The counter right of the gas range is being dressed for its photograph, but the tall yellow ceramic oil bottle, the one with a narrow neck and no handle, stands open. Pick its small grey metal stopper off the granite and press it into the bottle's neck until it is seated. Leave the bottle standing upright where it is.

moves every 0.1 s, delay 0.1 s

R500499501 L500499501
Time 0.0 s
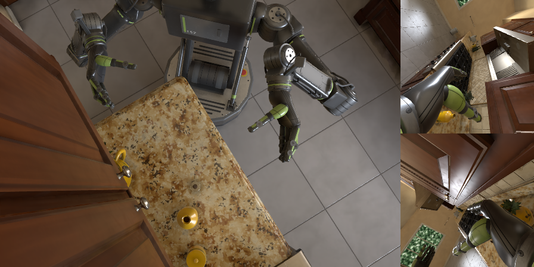C582 R445741318584486447446499416096t515488623i521606624m504606625r487607622l472604602e392819372 L543727278441491420424471559096t515512623i521394624m504394625r487393622l472396602e605775318

Lm500502500
Li498500500m500519499r500511501l500502501
Li496500500m500544485r500542494l502524507
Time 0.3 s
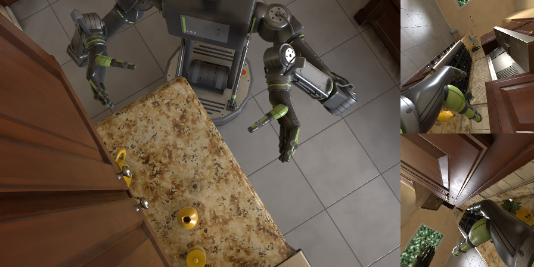C582 R445741318584486447446499416096t515488623i521606624m504606625r487607622l472604602e392819372 L543727278441491420424471559096t515512623i521394624m504395625r487393622l472396602e605775318

Li495500500m502555462r502563467l506554496
Lm502541456r503551448l507561468
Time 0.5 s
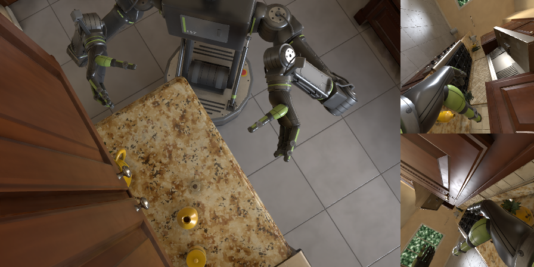C582 R445741318584486447446499416096t515488623i521606624m504606625r487607622l472604602e392819372 L543727278441491420424471559086t515512623i518395624m504428617r487423620l473411608e604775317

Li498500500m502517469r502523457l505538455
Ll501511465
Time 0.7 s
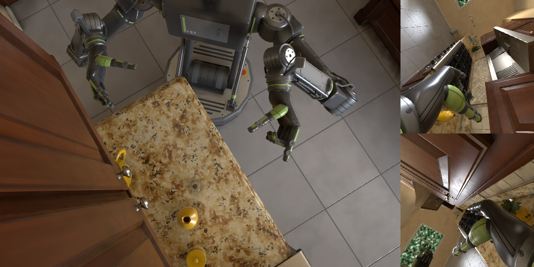C582 R445741318584486447446499416096t515488623i521606624m504606625r487607622l472604602e392819372 L543727278441491420424471559072t515512623i516396624m506455585r490460580l478459586e604775317

Lm500501494l500500486
Lt500499500i500501500m500500496r500499495l500499494
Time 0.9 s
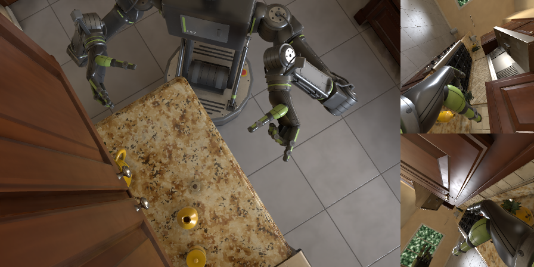C582 R445741318584486447446499416096t515488623i521606624m504606625r487607622l472604602e392819372 L543727278441491420424471559072t515512623i516395624m506456578r490461571l478462564e604775317

L499502501t500488501i500511501
L498507501501500499500t500486501i500512501e505500503
